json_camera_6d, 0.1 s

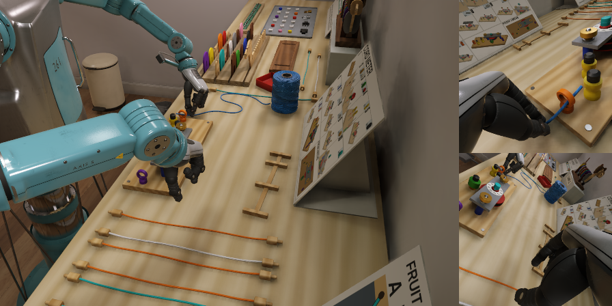R -84 65 744, 1 80 59, 47 -53 71, 25, tips 15 19 124, 15 75 125, 7 43 74. L -123 -131 1233, -22 94 26, -84 -32 44, 0, tips 15 -38 126, 16 -53 126, 7 -45 63. Base. Camera 643, -1 -81 -59
{"right": {"position": [-0.084, 0.065, 0.744], "rotation": [-0.885, -0.272, 0.378, 0.465, -0.528, 0.711], "gripper": 0.025, "thumb": [0.015, 0.019, 0.124], "index": [0.015, 0.075, 0.125], "middle": [0.007, 0.043, 0.074]}, "left": {"position": [-0.123, -0.131, 1.233], "rotation": [-0.502, 0.118, -0.857, -0.836, -0.322, 0.445], "gripper": 0.000, "thumb": [0.015, -0.038, 0.126], "index": [0.016, -0.053, 0.126], "middle": [0.007, -0.045, 0.063]}, "base": [0.000, 0.000, 0.000]}

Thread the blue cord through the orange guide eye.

{"right": {"position": [-0.084, 0.065, 0.744], "rotation": [-0.885, -0.272, 0.378, 0.465, -0.528, 0.711], "gripper": 0.025, "thumb": [0.015, 0.019, 0.124], "index": [0.015, 0.074, 0.125], "middle": [0.007, 0.043, 0.074]}, "left": {"position": [-0.125, -0.135, 1.233], "rotation": [-0.434, 0.165, -0.885, -0.883, -0.275, 0.382], "gripper": 0.000, "thumb": [0.016, -0.051, 0.122], "index": [0.018, -0.042, 0.123], "middle": [0.007, -0.045, 0.063]}, "base": [0.000, 0.000, 0.000]}
